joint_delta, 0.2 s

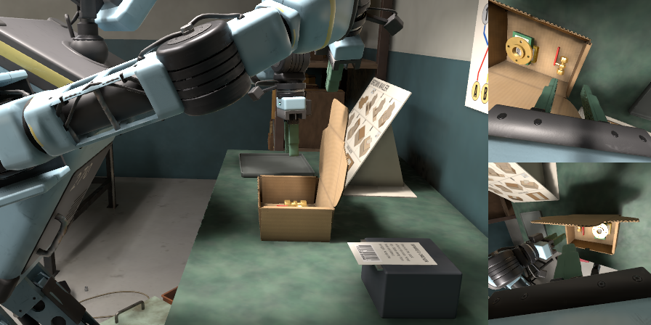R joints 139 19 -79 61 -60 89 44, 592 -40 1165, 1 54 -84, 12 -84 -53, 0. L joints 130 32 -86 94 99 -93 68, 539 127 998, 5 -9 -99, -9 99 -10, 41. Torso joints 367. Base. Camera 422 -941 1253, 1 97 -26, 100 0 1

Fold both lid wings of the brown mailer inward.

R508430497408502494536501 L494564518498526475462500 B500500500
